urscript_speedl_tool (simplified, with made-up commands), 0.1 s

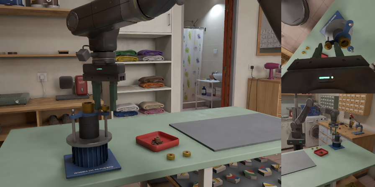R -103 139 661, 0 100 0, -94 0 35, 39. Camera 318, 0 16 99, 100 1 0

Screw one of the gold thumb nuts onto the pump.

speedl(in_tool([0.000, 0.000, 0.000, 0.01, 0.01, -1.19]), a=5)
rq_move(165)
